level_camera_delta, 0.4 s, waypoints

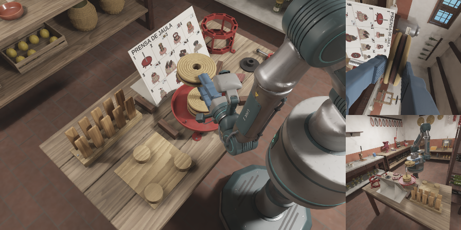R 98 661 585, -35 1 94, 0 -100 1, 34. Base. Camera 1029, 0 83 55, 100 1 0

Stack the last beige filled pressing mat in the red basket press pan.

R536504545501512500467
